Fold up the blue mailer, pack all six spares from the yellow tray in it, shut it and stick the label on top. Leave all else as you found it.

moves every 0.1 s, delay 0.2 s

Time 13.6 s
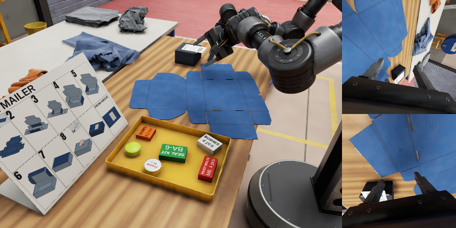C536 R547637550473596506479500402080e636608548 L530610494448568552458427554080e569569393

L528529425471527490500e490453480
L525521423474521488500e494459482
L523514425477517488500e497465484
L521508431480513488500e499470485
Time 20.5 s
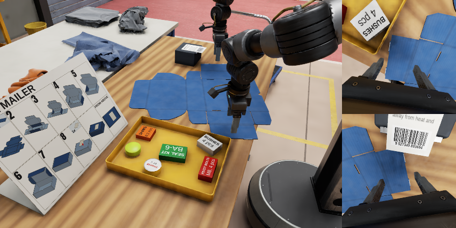C536 R559646567500600494504506600080e599535595 L553647434501600506504494600080e565546378

hold
R505511496500499500500 L509510499
R508522492 L516520497500499500500
R509527491500498499500 L518525497
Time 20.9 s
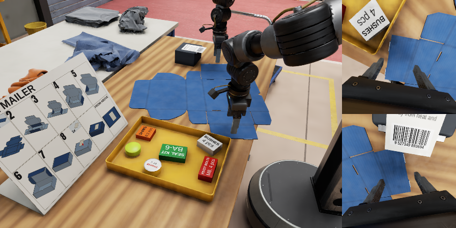C536 R559647567500600494504506600080e599537595 L553647434500600506504494600080e565546379

R505521493 L512522499501498500500
R503513494 L506514503
R501505494e497501495 L501505506
R500501494500500501500 L500500507e496498508
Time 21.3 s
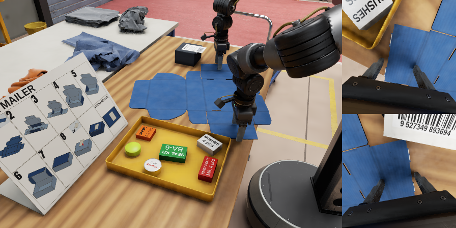C536 R562656564501600494502506600080e599543592 L559656433501600506502494600080e567552378

R500500494 L500500506e496498507
L499500503
R501499497 L499499501
R504498499499501500500 L499498502500501501500
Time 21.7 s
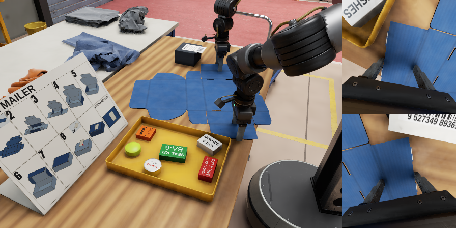C536 R562657562500600495502505600080e598543590 L559657435501600506502494600080e566553380

R508497501499502500500 L499497504500502501500
R514498503499504500500e510502514 L498497508500504500500
R520499505500505500500e515506519 L497497511501506500500
R525500506500506500500 L497498513501507500500
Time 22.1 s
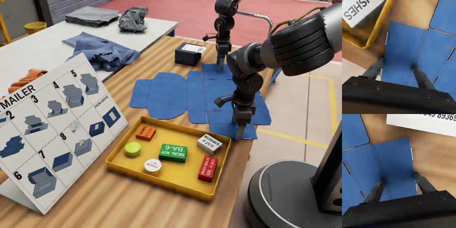C536 R564656562500600495504505600080e599543592 L558656436500600506504494600080e566552381

R527500506499507500500 L497499514501507500500
R528500506499507500500 L496500514501507500500
R527500506499507500500 L496500514501507500500
R522500505499506500500 L497500512501506500500
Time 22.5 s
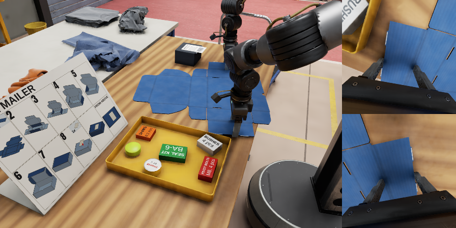C536 R575656566499600495514505599080e607545602 L557656440501600506514494599081e564552386

R516499503499505500500 L498500509500505500500
R509499501
R504499501 L499499501
R501498503 L499498497
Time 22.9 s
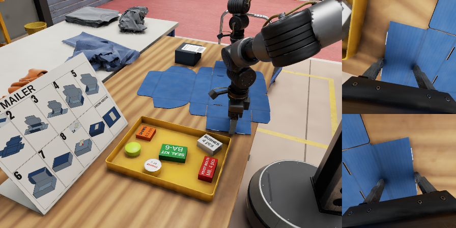C536 R581656568499600495520505598080e611545606 L556656444501600505520495598080e563552389

R501494504 L499495495
R502482501500501500500 L499483499501498500500
R503472493500504500500 L500473508501496499500
R506476479500513500500 L499477521501487497500
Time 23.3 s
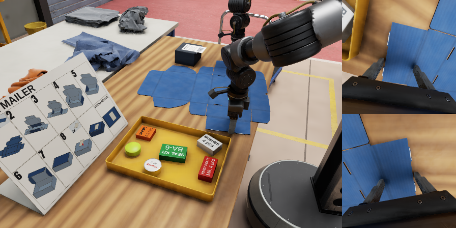C536 R582655569499600495521506598080e612545608 L555654443501600506521494598080e563551388

R509488467500523499500 L499488532502478495500
R512498460499528499500 L497498538502472494500
R512500458500529500500e485512480 L495501541502471493500
R512500457500529500500e482511476 L496501540502472494500
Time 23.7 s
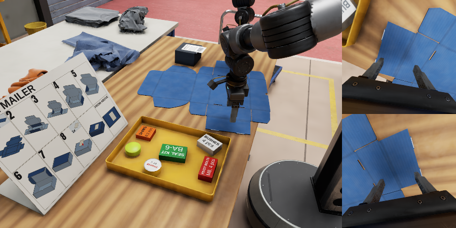C536 R585647558498600495546506589080e610543606 L555647454504599509494491599080e561550394

R512500457500529500500 L498501540503472494500
R512500458500530500500 L498501539503471494500
R511500458500530500500 L497501539503471494500
R511501459500529500500 L497502540503471494500
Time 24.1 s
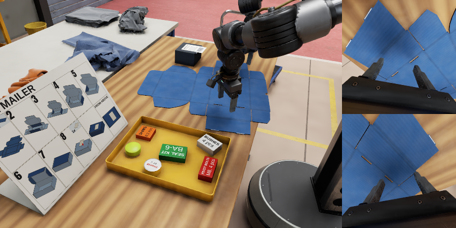C536 R589647543496600496573506568080e605546599 L554647468508599514460490591080e560553402

R511501459500529500500e480510461 L496502541503471494500
R511502460500529500500e481509457 L496502540502472494500
R511501459500530500500e483510455 L495501541502472495500
R512501459500530499500e485509455 L496501541503472495500
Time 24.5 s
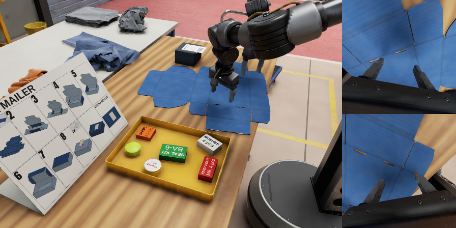C536 R594648527494600498594506534080e598552586 L552648484510597522427492568080e561558413

R513501460500529500500e486506453 L496501540503472495500
R512501465500526500500e487500456 L497500535502475495500
R510500471500521500500e489496462 L498500529502479496500
R506499483500513500500e493496477 L498500518501487498500
